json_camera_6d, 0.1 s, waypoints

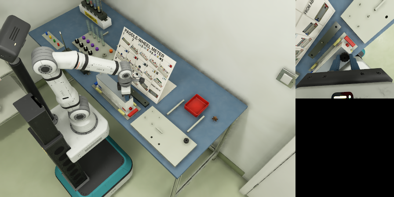R -116 -14 1496, 0 57 83, 7 82 -56, 29. Base. Camera 1356, 0 -56 -83
{"arm": {"position": [-0.116, -0.014, 1.496], "rotation": [0.998, -0.057, 0.036, 0.068, 0.823, -0.564], "gripper": 0.029}, "base": [0.000, 0.000, 0.000]}

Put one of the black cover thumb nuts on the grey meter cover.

{"arm": {"position": [-0.115, -0.013, 1.499], "rotation": [0.999, -0.045, 0.028, 0.053, 0.825, -0.563], "gripper": 0.020}, "base": [0.000, 0.000, 0.000]}
